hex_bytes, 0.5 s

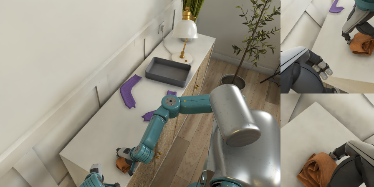R -76 1045 523, 0 100 0, -74 0 67, 96, tips 16 -8 124, 21 101 126, 4 105 126. L -181 954 394, 0 100 0, 27 0 -96, 30, tips 15 -24 124, 21 -69 125, 4 -70 125. Base. Camera 1063, 0 72 70, 100 0 0

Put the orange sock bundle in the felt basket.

8008008008008008007367FD8F17FB80271680080170F7FE800800800800800800AFB800800800800800800800800800800800800
